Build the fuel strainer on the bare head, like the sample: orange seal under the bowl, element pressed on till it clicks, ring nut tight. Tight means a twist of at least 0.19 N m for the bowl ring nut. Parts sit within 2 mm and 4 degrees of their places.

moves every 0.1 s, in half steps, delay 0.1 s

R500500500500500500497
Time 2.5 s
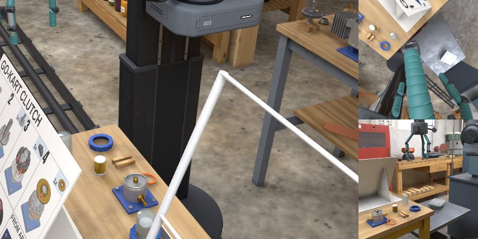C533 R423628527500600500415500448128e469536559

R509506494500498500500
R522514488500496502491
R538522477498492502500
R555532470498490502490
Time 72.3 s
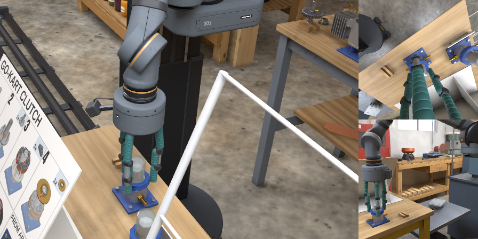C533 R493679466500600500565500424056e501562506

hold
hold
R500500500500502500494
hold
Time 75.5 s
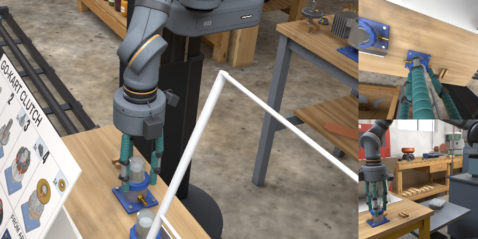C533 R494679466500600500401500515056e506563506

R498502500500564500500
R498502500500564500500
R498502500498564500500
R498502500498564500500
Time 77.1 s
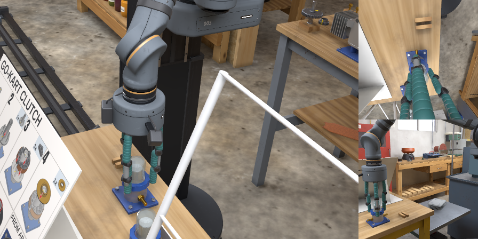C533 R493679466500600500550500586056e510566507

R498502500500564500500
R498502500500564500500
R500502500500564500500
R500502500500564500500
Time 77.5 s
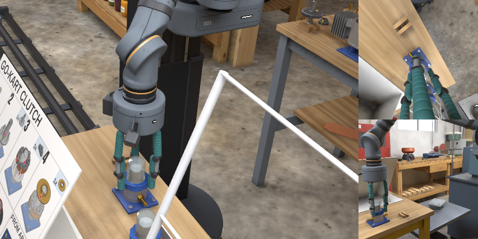C533 R493679466500600500588500547056e511567508

R500502500500564500500
R500500500500564500500
R500502500500564500500
R500502500500564500500
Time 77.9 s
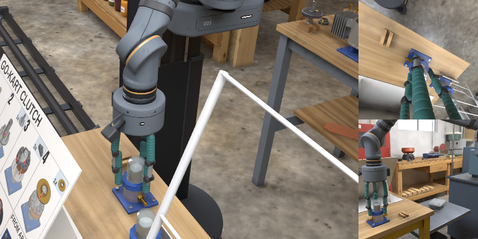C533 R493679466500600500600500506056e512569509

R500502500500564500500
R500502500500548500500
R498502500500522500500
hold
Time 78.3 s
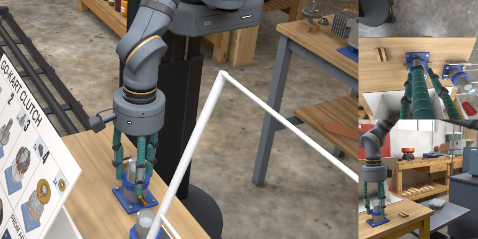C533 R493679466500600500594500466056e513569509

hold
R500500500
R500500500500500500514
R500500500500500500510
hold
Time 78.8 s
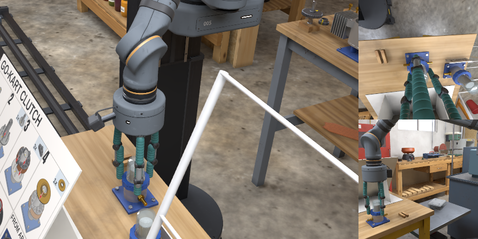C533 R493679466500600500594500466057e513569509

hold
R500500498500492500500
R500500498500456500500
R500500500500416500500
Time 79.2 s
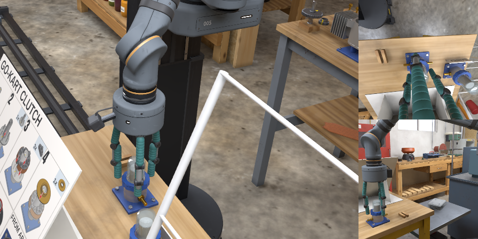C533 R493679466500600500598500479066e512569509

R500500500500400500500
R500500500500398500500
R500500500500396500500
R500500500500396500500
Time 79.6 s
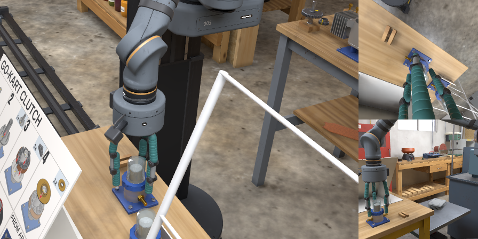C533 R493679466500600500589500545066e511567508

R500500500500398500500
R500500500500398500500
R500500498500398500500
R500500500500398500500
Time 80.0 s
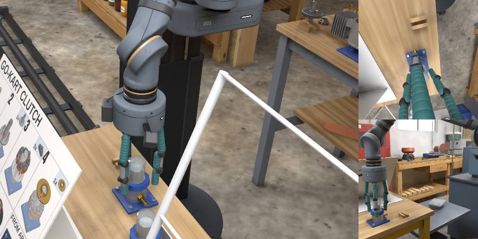C533 R493679466499600500531500595066e510566507

R500500500500396500500
R500500500502396500500
R500498500502398500500
R500500502500398498500
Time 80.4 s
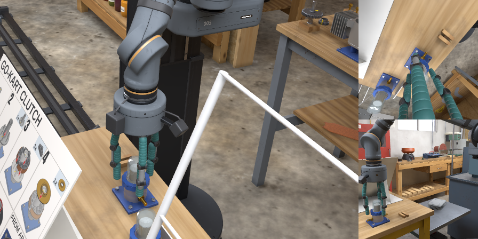C533 R493679466499600500454499589066e508565506

R500500502500398498500
R500500500500398500500
R500500500500396500500
R500500498500396500500
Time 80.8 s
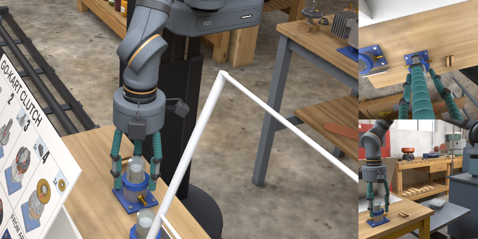C533 R494679466500600500405500531066e507563506

R500500498502398500500
R500500500502398500500
R498500500500398500500
R498500502500398500500
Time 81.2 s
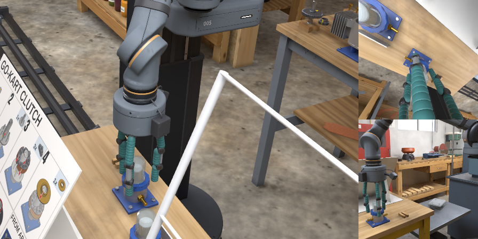C533 R493679466499600500416499446066e505563506

R500500502500396500500
R500500500500404500500
R500500500500442500500
R500500500502480500500
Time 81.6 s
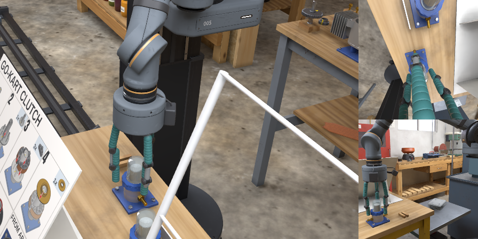C533 R493679466499600499463499407066e503562506

hold
hold
R500502500500500500485
hold
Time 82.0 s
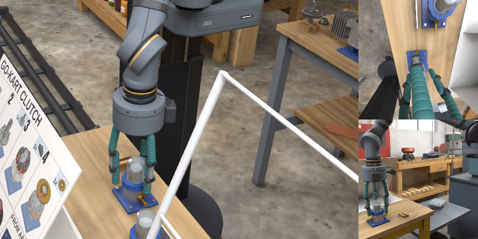C533 R493679466500600500466500406066e503563506

hold
hold
hold
hold
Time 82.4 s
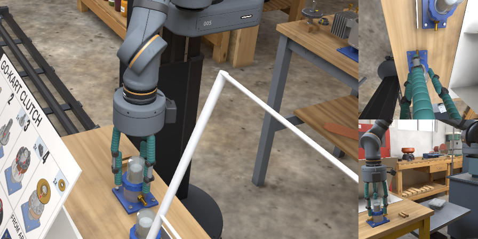C533 R494679466500600500467500406056e503563506

R498500500500502500494
hold
hold
R500500500500508500500
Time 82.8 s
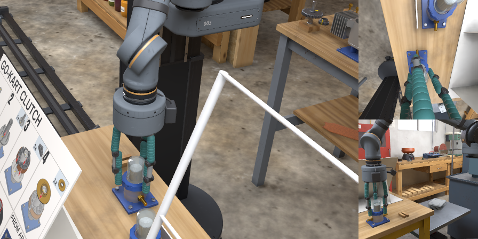C533 R494679466500600500466500406056e503563506

R500500500498522500500
R500502500498536500500
R500502500500546500500
R500504500500550500500
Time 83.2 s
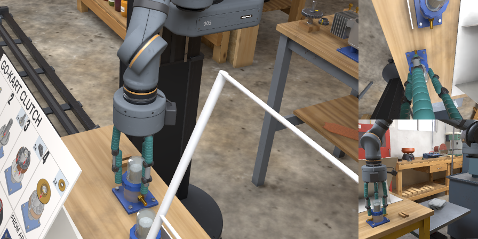C533 R494679466500600500444500417056e504563506

R500502500500550500500
R500502500500550500500
R500502500500550500500
R500502500500550500500
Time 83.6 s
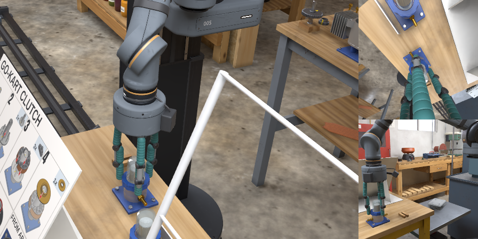C533 R494679466500600500417500444056e505563505

R500502500498550500500
R500502500500550500500
R500502500500550500500
R500502500498550500500
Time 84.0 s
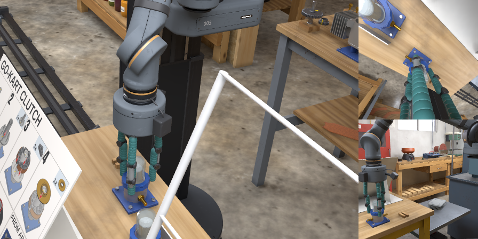C533 R494679466500600500402500479056e505563506

R500502500500550500500
R500502500500550500500
R500502500498550500500
R500502500500550500500
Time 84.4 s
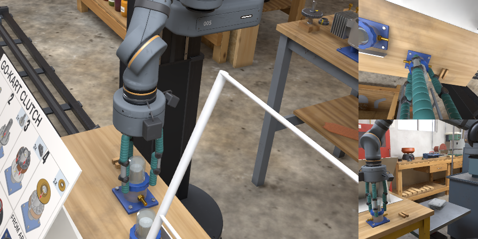C533 R494679466500600500402500518056e506564506

R500502500500550500500
R500502500498550500500
R500502500500550500500
R500500500500492500500
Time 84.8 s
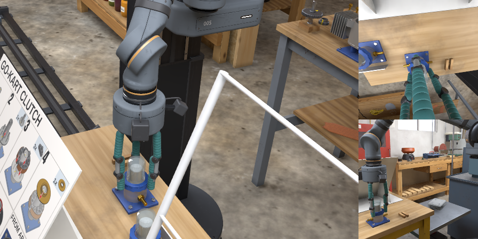C533 R494679466500600500415500552056e507564506

hold
hold
hold
hold
R500500500500500500500
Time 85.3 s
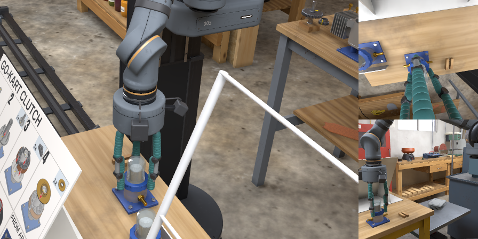C533 R494679466500600500409500542056e507564506

R500500498500502500500
R500500500500504500500
hold
R500500500500504500500
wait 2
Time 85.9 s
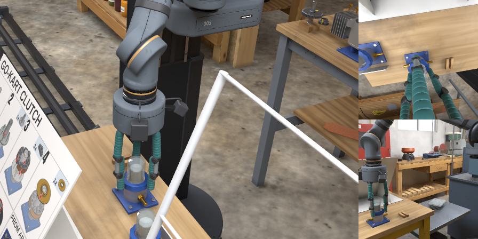C533 R494679466500600500410500543056e507564506

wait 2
R500500500500504500500
hold
R500500500500504500500
R500500500500504500500
